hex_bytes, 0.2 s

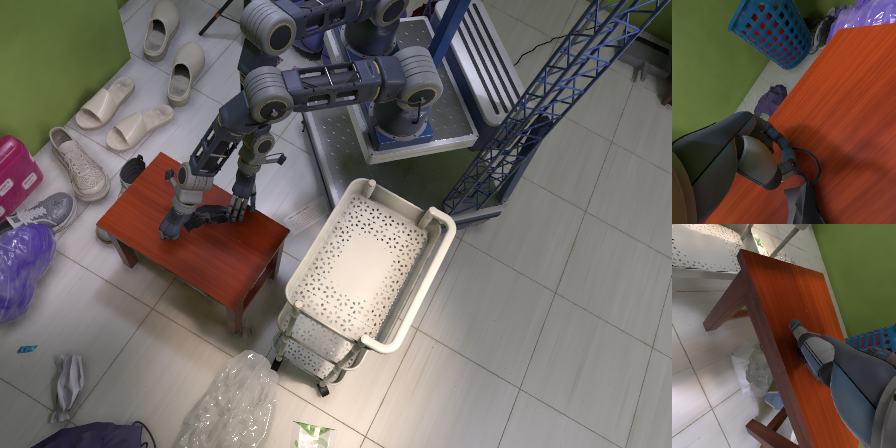R -36 1488 754, -10 97 20, -21 17 -96, 24, tips 47 87 62, 22 119 83, 4 129 86, -14 121 82. L -225 1487 616, 0 100 1, 53 0 85, 0, tips 15 -33 90, 16 -45 91, 5 -38 53, -8 -37 47. Camera 1842, 14 90 41, 99 -16 0

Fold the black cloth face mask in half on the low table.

800800800800800800BD78008008007FE8097EB8018028008008008008468047F57FC7FE88FFFF800800800800800800800800800800800800
